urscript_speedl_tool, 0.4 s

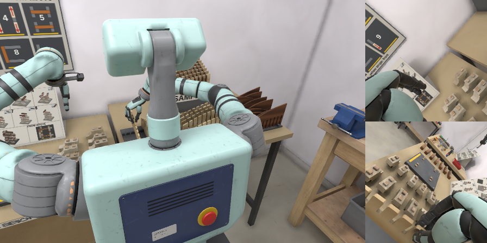R -195 543 886, -4 100 -1, -95 -4 -31, 2, tips 13 33 105, 18 47 106, 3 47 106. L -407 396 753, 0 100 0, 40 0 -92, 81, tips 13 10 103, 18 -89 104, 3 -89 105. Base. Camera 658, 2 52 85, 100 -4 0

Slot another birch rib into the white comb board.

speedl(in_tool([0.001, -0.004, -0.008, 0.00, 0.00, 0.01]), a=5) # right
rq_move(254) # right
set_thumb([0.000, 0.000, 0.000]) # right
set_index([0.000, 0.000, 0.000]) # right
set_middle([0.000, 0.000, 0.000]) # right
speedl(in_tool([0.000, 0.000, 0.000, 0.00, 0.00, 0.00]), a=5) # left
rq_move(0) # left
set_thumb([0.000, 0.000, 0.000]) # left
set_index([0.000, 0.000, 0.000]) # left
set_middle([0.000, 0.000, 0.000]) # left
set_base([0.000, 0.000, 0.000])
